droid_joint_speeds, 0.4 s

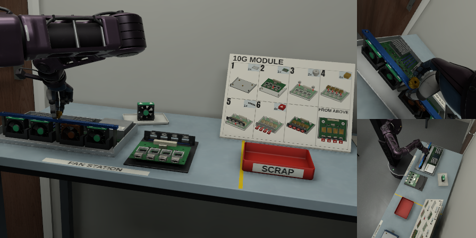R joints 94 47 -112 122 44 -60 80, 479 -107 99, -1 0 -100, 98 20 -1, 38, tips 13 14 105, 19 64 105, 6 64 105, -9 34 55, -18 33 49. Torso joints 706. Base. Camera -511 -631 447, 94 15 -31, 17 -98 5

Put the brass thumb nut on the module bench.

[0.54, -0.93, -0.66, -0.32, 0.88, -0.73, 2.26, 0.53, 0.000, 0.000, 0.000, 0.000, 0.000, 0.000, 0.000, 0.000, 0.000, 0.000, 0.000, 0.000, 0.000, 0.000, 0.000, -0.001, 0.000, 0.000, 0.000]
